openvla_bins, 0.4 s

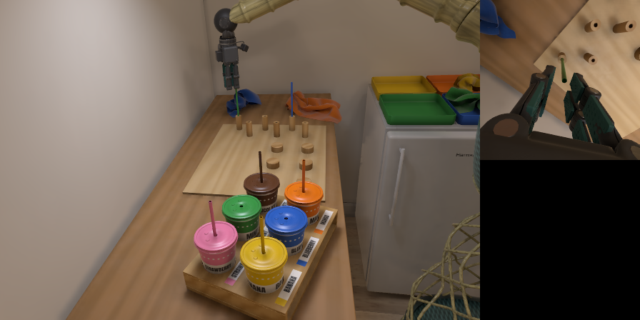R -33 -301 1403, 8 87 49, 26 46 -85, 26. Camera 1438, -8 -87 -49

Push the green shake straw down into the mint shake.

129 139 134 128 128 128 58
